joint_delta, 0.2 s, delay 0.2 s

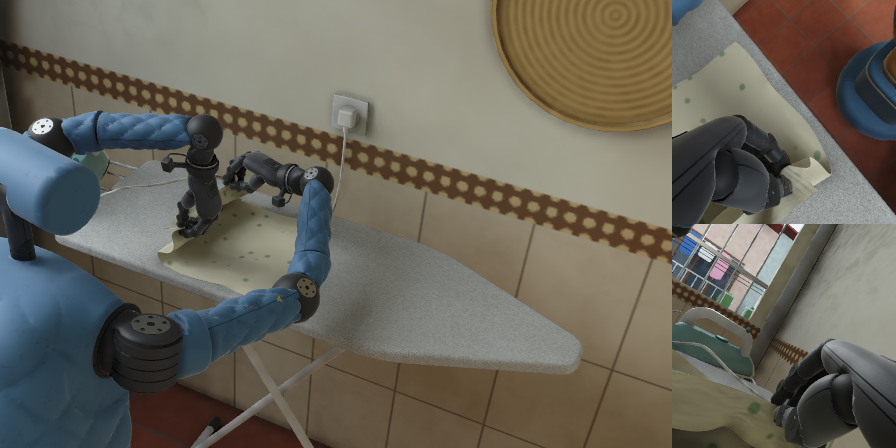R joints 91 24 -53 57 127 -64 -54, 703 -64 955, 0 66 -75, 24 73 64, 0, tips 17 47 120, 25 61 126, 6 62 126, -13 52 121. L joints 127 -9 -91 62 110 -101 -19, 511 -49 964, 0 67 -74, 1 74 67, 0, tips 16 -52 121, 25 -66 123, 6 -62 126, -14 -59 121. Torso joints 176. Camera -645 -861 1930, 77 31 -56, 42 -91 7

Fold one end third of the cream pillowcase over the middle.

R478527495493479468468500t507533478i497468484m500481491r500499500 L468436467445487539496500t509464474i499520493m500520491r500500500
